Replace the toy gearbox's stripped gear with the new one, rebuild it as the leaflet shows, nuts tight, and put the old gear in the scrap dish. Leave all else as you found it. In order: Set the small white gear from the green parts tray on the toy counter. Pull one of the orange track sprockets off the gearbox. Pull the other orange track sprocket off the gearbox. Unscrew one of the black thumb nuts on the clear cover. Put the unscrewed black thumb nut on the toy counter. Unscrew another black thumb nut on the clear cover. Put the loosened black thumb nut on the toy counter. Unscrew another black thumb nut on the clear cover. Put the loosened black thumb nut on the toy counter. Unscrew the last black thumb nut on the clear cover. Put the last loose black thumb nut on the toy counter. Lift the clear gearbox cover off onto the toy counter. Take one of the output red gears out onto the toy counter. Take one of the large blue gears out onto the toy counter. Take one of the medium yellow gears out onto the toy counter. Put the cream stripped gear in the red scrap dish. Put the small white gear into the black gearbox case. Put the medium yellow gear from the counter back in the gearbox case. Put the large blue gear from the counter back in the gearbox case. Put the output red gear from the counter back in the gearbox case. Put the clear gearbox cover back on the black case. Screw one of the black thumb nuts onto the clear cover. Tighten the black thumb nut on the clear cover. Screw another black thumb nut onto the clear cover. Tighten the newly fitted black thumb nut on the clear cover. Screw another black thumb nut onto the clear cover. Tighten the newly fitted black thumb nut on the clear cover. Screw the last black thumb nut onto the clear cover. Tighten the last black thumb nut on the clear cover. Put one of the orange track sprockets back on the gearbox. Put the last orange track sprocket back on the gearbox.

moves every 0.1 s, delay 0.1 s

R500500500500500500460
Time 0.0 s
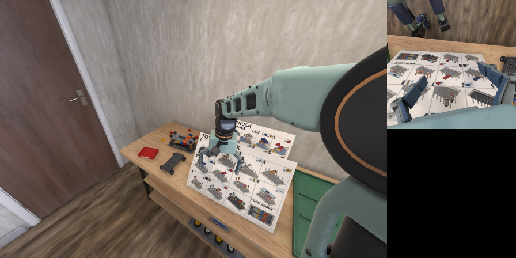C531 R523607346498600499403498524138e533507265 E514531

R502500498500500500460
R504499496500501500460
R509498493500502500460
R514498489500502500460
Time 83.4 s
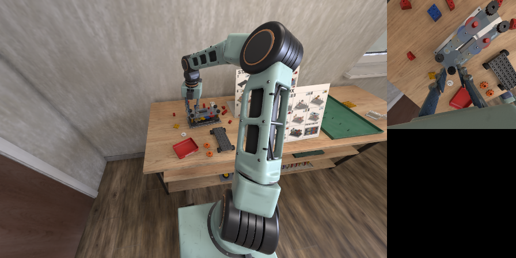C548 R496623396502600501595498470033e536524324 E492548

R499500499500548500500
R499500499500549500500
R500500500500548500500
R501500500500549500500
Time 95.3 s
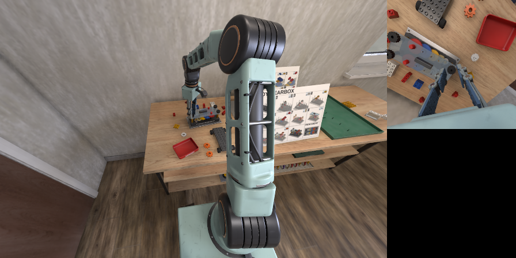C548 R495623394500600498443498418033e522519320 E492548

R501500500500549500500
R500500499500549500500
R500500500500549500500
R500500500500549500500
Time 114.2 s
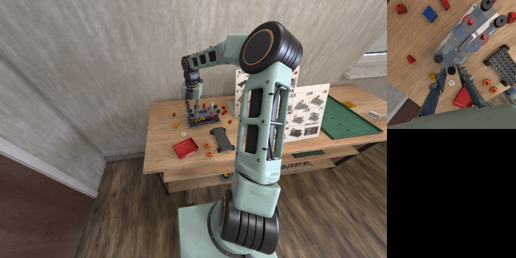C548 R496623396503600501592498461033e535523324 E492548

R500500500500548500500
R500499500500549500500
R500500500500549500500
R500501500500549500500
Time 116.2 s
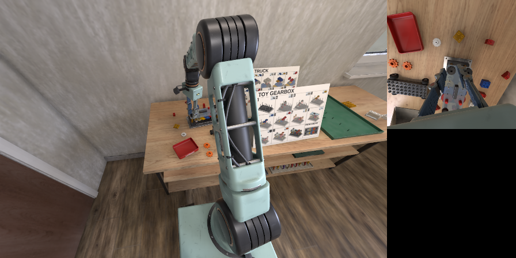C548 R493623395497600500446498584033e509519316 E492548

R501500500500549499500
R501501501500549499500
R500501501500549500500e492501498
R500500500500549500500
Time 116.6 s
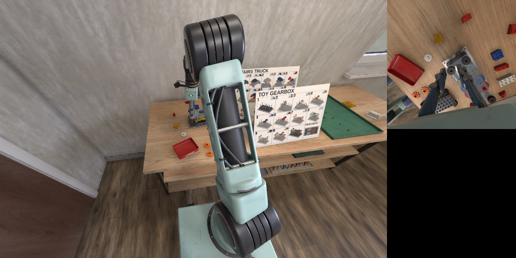C548 R494623396499600502519498598033e504519315 E492548

R500500499500548500500
R499500500500547500500
R500500500500540500500
R500500500500533500500
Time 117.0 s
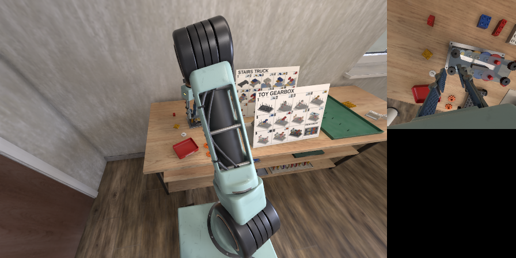C548 R494623396500600502580498560033e499520315 E492548

R500500500500523500500
R500500500500514500500
R500500500500507499500
hold
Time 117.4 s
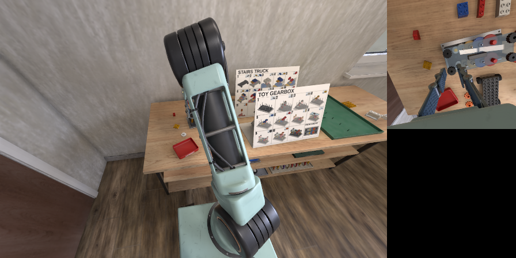C548 R495623396501600502597499526033e497521314 E492548

R500500500500500500500
hold
R500500500500500500477
hold
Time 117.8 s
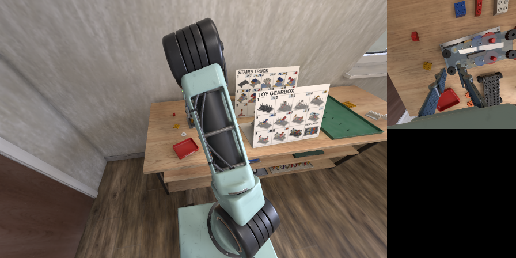C548 R495623396501600502597498524033e496521314 E492548

hold
hold
hold
hold
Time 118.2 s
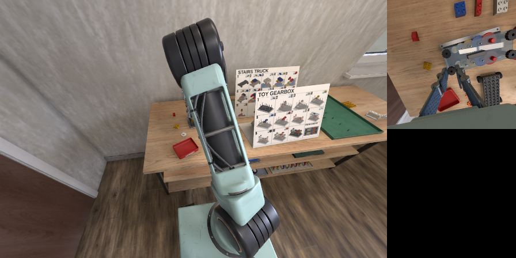C548 R495623396502600502597498524023e496521314 E492548

hold
hold
R500500500500495500500
R500500500500488500500
R500500500500480500500
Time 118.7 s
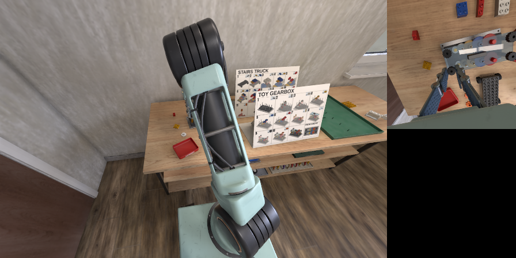C548 R495623396502600502595498530023e496521314 E492548

R500500500500471500500
R500500500500463501500
R501500500500456501500
R500500500500453500500
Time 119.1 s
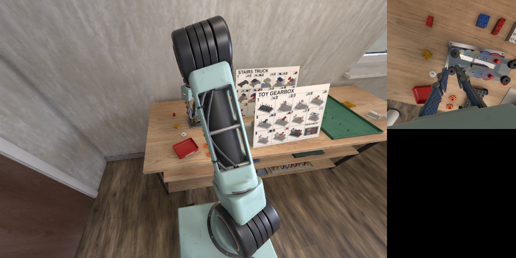C548 R494623396500600502570498571023e500520315 E492548

R500500500500452500500
R500500500500451500500
R500500501500451500500
R500500501500452500500
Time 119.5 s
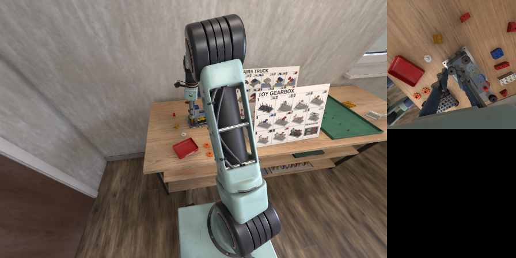C548 R494623396499600502503498600023e505519316 E492548

R500500501500451500500
R500500501500451501500
R500499501500451501500
R500499501500452500500
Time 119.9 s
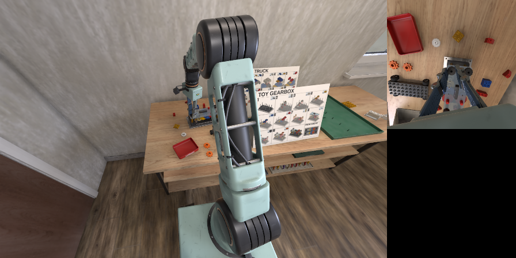C548 R493623395497600500434498575023e510519317 E492548

R500500501501451500500
R500501500500451500500
R500500501500452500500
R500500501500451500500
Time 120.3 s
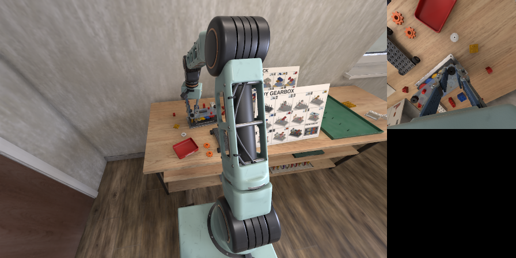C548 R494623394498600498401498510023e514519318 E492548

R500500501500451500500
R500500500500452500500
R500500500500451500500
R500500500500451501500
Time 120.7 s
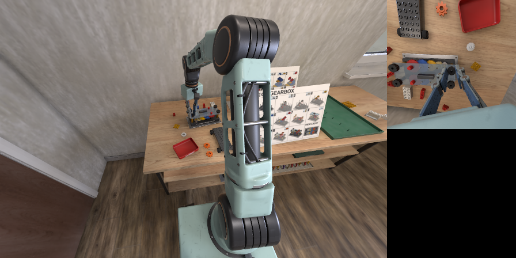C548 R495623394500600497421498439023e519519319 E492548

R500500500500451501500
R500500500500451500500
R499500500500451500500e514504504
R500500500500451500500
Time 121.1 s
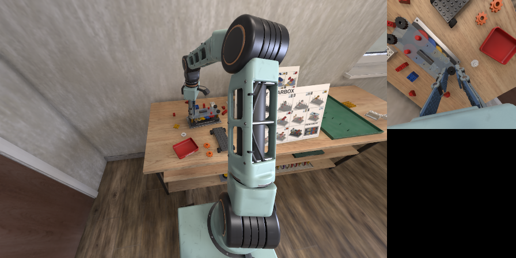C548 R496623394502600498483498401023e524520320 E492548

R500500501500451500500
R499500500500451500500
R499500500500451500500
R500500500500451501500
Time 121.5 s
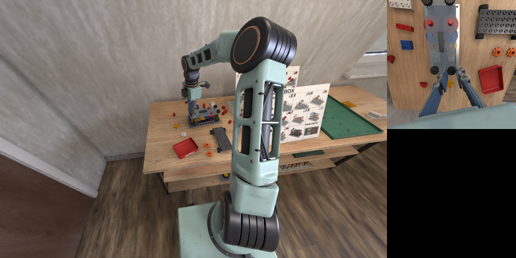C548 R496623395503600499555498417023e530521322 E492548

R500500500500452501500
R500500500500452500500
R499500500500453500500
R500501500500459500500
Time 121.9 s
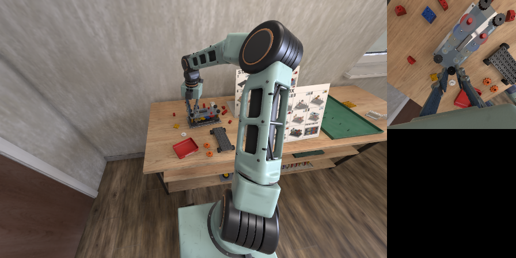C548 R495623396502600501597498476023e535523324 E492548

R500500500500466500500
R500500500500477500500
R500500500500485500500
hold
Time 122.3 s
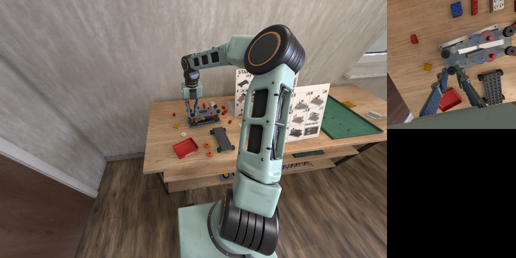C548 R495623396502600502598498521023e539525325 E492548

R500500500
R500500500500500500500
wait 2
R501499500
R501498500
hold
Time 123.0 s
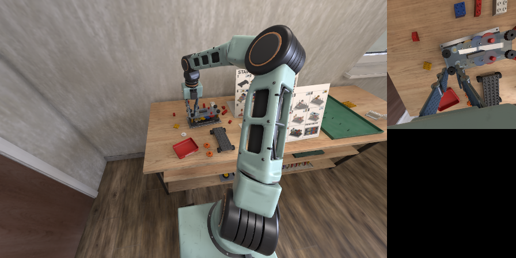C548 R495622396502600502597498524023e539525325 E492548

R500499500
R500499500
hold
hold
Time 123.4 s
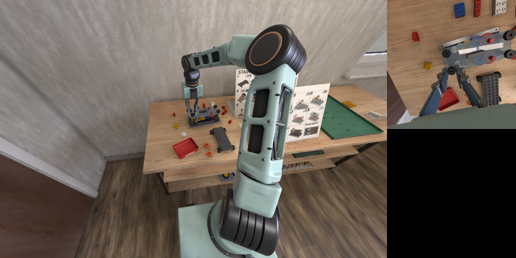C548 R495622396502600502597498524023e539525325 E492548

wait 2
R500498500500501500500
R500495500500503500500
R500491500500507500500
R500489500500510500500
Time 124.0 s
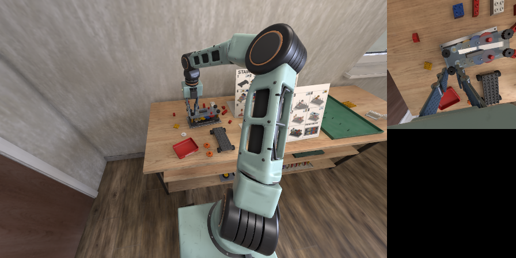C548 R495620396502600502598498520023e539525324 E492548

R500491500500512500500
R500495499500515500500
R501499497500517500500
R502500496500518500500
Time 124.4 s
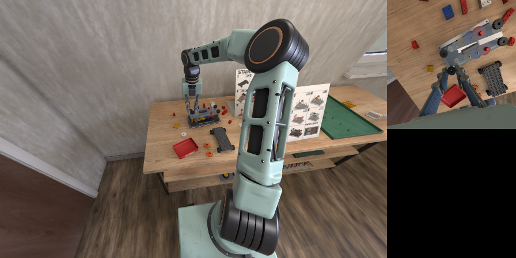C548 R495617396502600502600498500023e538523323 E492548

R502500494500518500500
R502500493500517500500
R503500492500518500500
R503500492500518500500
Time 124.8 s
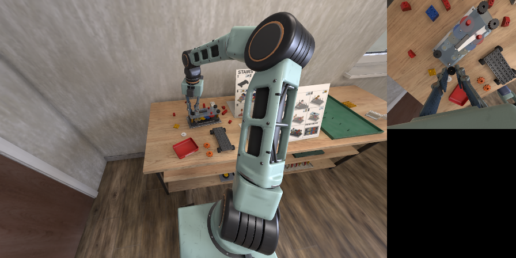C548 R497617393502600501596498473023e536520320 E492548

R504499492500518500500
R504500491499518500500
R503500491499518500500
R502501491500517500500
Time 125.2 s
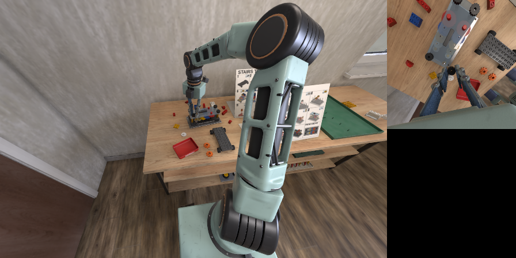C548 R499617389502600500585498447023e535517316 E492548

R503500492500517500500
R504500492500518500500
R503502493500518500500
R502506492500518500500
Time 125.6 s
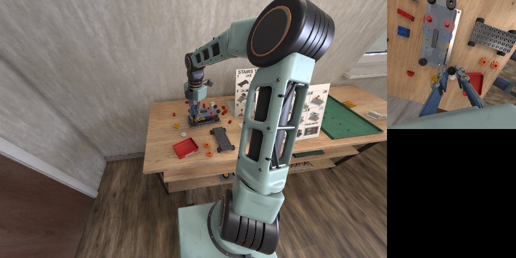C548 R500617385502600500567498426023e534514312 E492548

R502509492500518500500
R503511492500518500500
R503515492500518500500
R503519492500517500500
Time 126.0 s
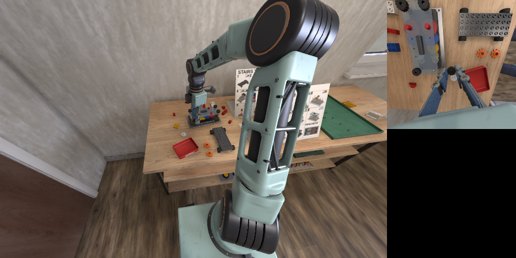C548 R501622381502600499544499410023e532513310 E492548

R502526493500514500500
R501531495500510500500
R501529498500505500500
R501524499
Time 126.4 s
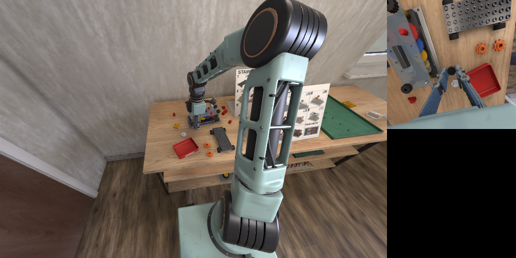C548 R502634378502600499526498403023e531514313 E492548

R500516500e503507510
R500509500
R500505500
R499503500
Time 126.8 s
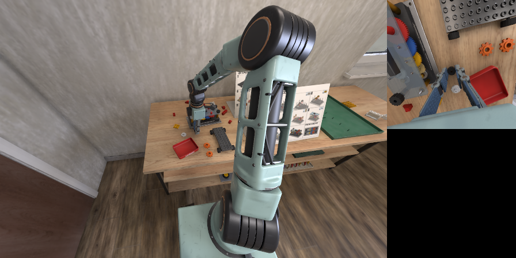C548 R502640378502600499525498403023e532517317 E492548

R500503500
R500504500
R500504501
R500503501
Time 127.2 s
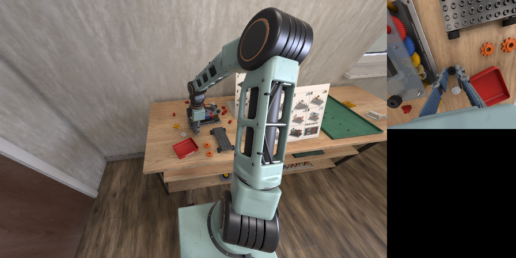C548 R502642378502600499525498403023e531518318 E492548

hold
hold
hold
R500500500500500500515
R500500500500500500510
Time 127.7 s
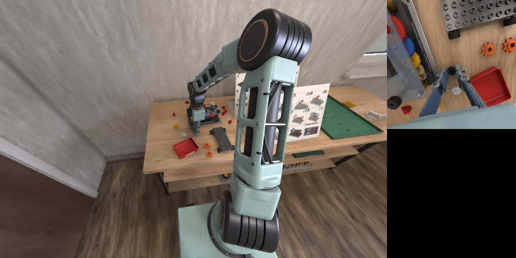C548 R502642378502600499525498403024e531518318 E492548

hold
hold
hold
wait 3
R500497500500502500500
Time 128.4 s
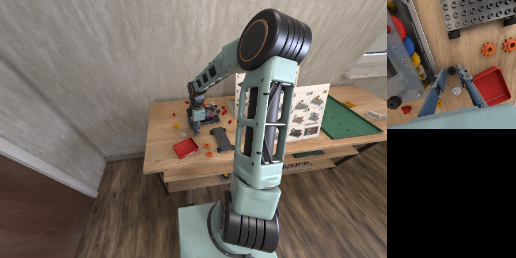C548 R502642378502600499525498403033e531518318 E492548

R499493500500504500500
R499486500500507500500
R500480500500510500500
R501480500500513500500
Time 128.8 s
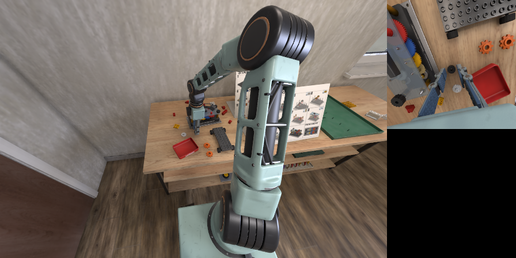C548 R501639378502600499519498402033e531517316 E492548

R500483501500515500500
R500485501499517500500
R499486501499518500500
R499487501500519500500
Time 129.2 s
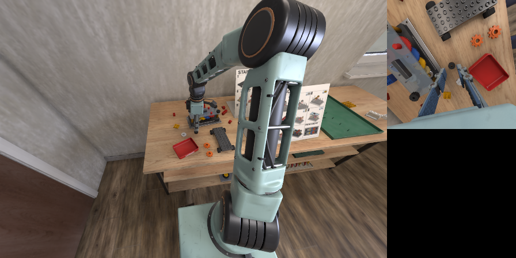C548 R501631378501600498497498400033e529514312 E492548

R499489502500519500500
R500490503500518500500
R500490504500518500500
R499491503500518500500
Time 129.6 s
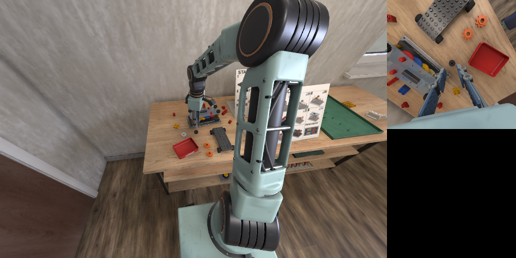C548 R501626379501600498468498405033e527512310 E492548

R499492503500519500500
R498492504500519500500
R498492504500518500500
R499493504500518500500
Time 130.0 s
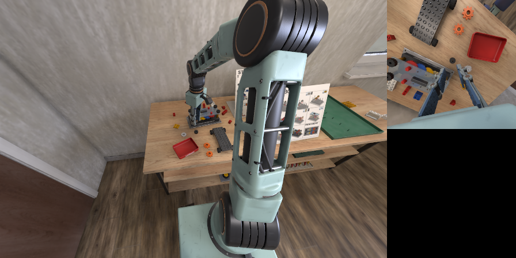C548 R500622380500600498443498418033e525511309 E492548

R499493505500519500500
R499494504500518500500
R498495504500518500500
R498496505500518500500
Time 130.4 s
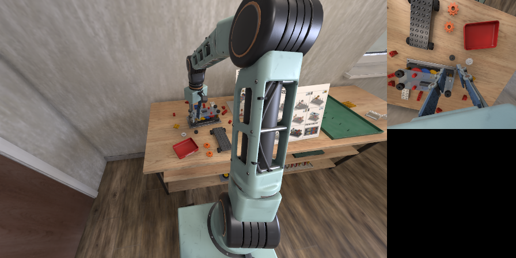C548 R499619382499600498422498437033e524511308 E492548

R499497505500518500500
R499496505500519500500
R499496504500519500500
R499498504500518500500
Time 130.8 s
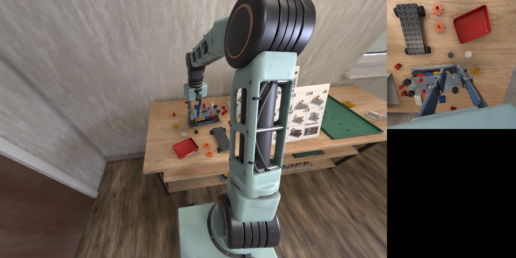C548 R498617384499600498407498462033e522512309 E492548

R498498504500518500500
R499498504500518500500
R498499504500518500500
R499499505500518500500
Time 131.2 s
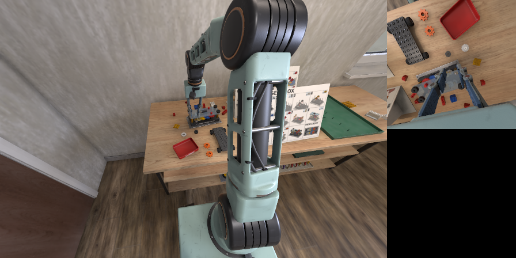C548 R497616386498600498401498490033e520512310 E492548

R499500505500518500500
R499500504500519500500
R498500504500519500500
R498500505500518500500
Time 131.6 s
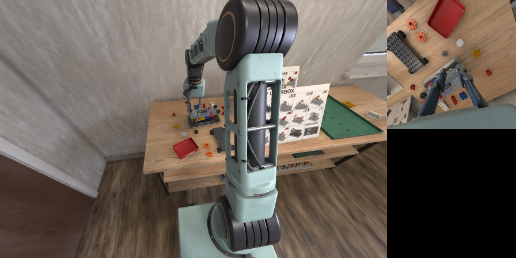C548 R497616388498600499402498519033e518513311 E492548

R499500506500518500500
R499500506500518500500
R498500506500518500500
R498500506500518500500
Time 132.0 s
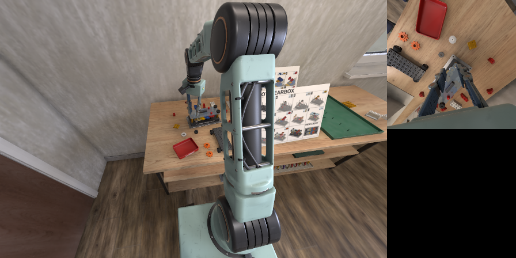C548 R496616391498600499411498546033e516515313 E492548

R498500506500518500500
R498500506500518500500
R498501506500519500500
R498501506501519500500
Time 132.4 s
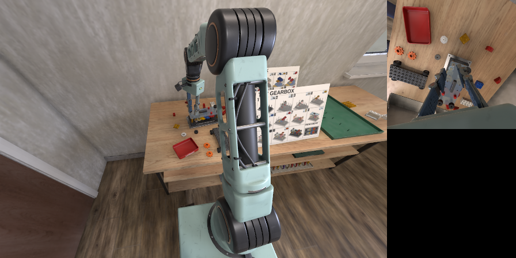C548 R495616394498600499427499569033e514516315 E492548

R498501506501518500500
R498500506500518500500
R498500507500518500500
R498500507500518500500
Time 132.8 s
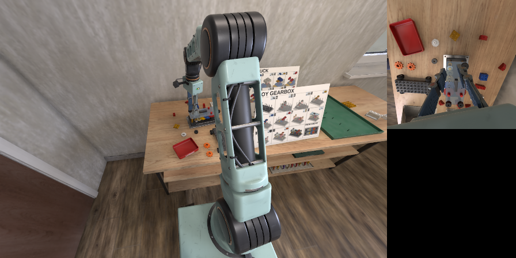C548 R494616397498600501450498586033e511518316 E492548

R499500506500519500500
R497500506500519500500
R497500506500518500500
R498500507500518500500
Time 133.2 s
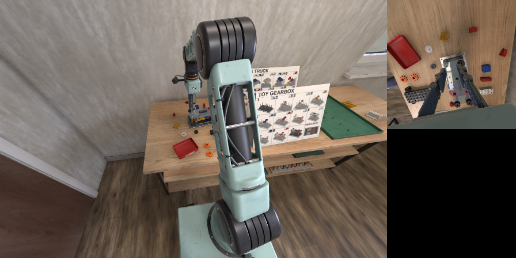C548 R493616400498600501476498597033e509520318 E492548

R498501506500518500500
R497500506501518500500
R498500506501518500500
R499500505500518500500
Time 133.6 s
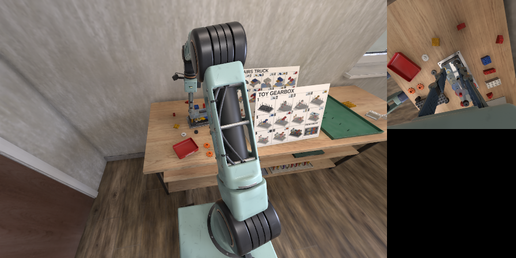C548 R492616403498600502505498600033e507522320 E492548

R499501505500519500500
R499500505500519500500
R499500505500518500500
R498500503500518500500
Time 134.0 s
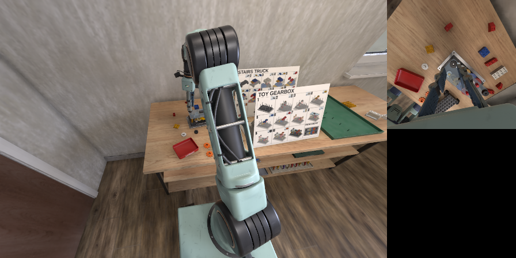C548 R492616406499600502533498594033e505524321 E492548

R499501503500518500500
R499500503500518500500
R500500503500519500500
R499501501500518500500
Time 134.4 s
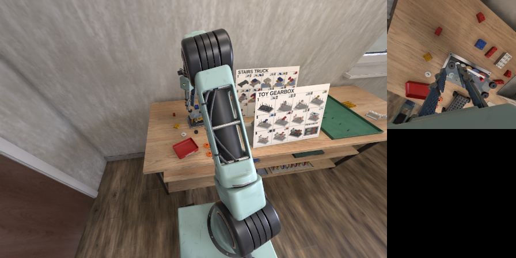C548 R492616407500600502558498581033e502525322 E492548

R499501501500518500500
R500501501500518500500
R500501500500518500500
R500504500500518500500
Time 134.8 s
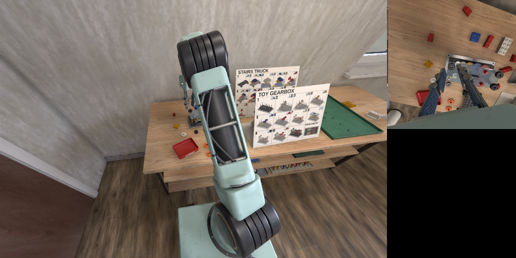C548 R492616408500600502579498562033e500526322 E492548

R500507501500516499500
R501508501500514500500
R500506500500511500500
R500504499500507500500
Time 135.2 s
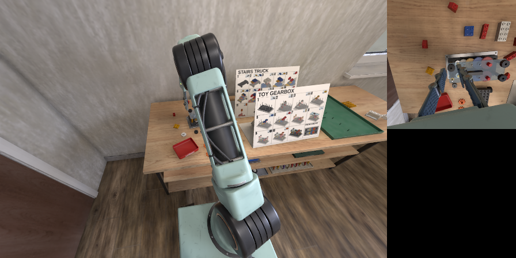C548 R492619408501600502592498540033e499527323 E492548

R499503500500504500500
R500503500
R500503500500501500500
R500504500
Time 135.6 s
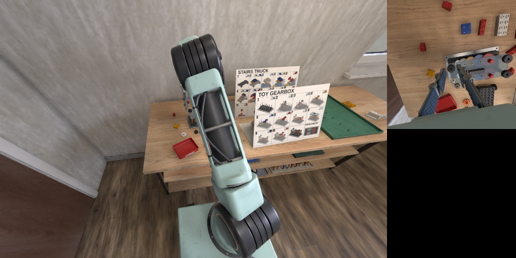C548 R492620408501600502594498533033e498528323 E492548

R500505500
R500505500
R500505500
R500504500
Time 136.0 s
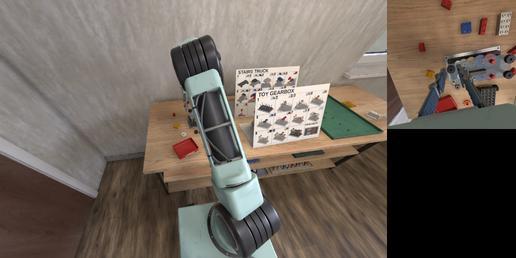C548 R492622408501600502595498533033e497528323 E492548

R500502500e503498500
R500501500
hold
hold
